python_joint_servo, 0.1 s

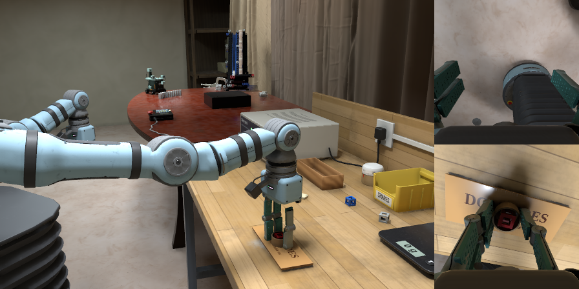R joints 70 35 27 12 -99 -1, 482 -510 788, 2 -1 -100, -50 -87 0, 38. L joints 67 0 45 0 -112 0, 552 211 806, 0 0 -100, 0 -100 0, 120. Torso joints 193. Camera -227 -792 1211, 82 51 -27, 52 -85 -3
right.servo_j([1.215, 0.606, 0.472, 0.204, -1.725, -0.020])
right.gripper.move(0.038)
left.servo_j([1.165, -0.001, 0.793, 0.000, -1.957, 0.001])
left.gripper.move(0.120)
torso.move(0.193)

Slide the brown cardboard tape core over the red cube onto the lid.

right.servo_j([1.219, 0.606, 0.462, 0.202, -1.719, -0.022])
right.gripper.move(0.035)
left.servo_j([1.165, -0.001, 0.791, 0.000, -1.956, 0.002])
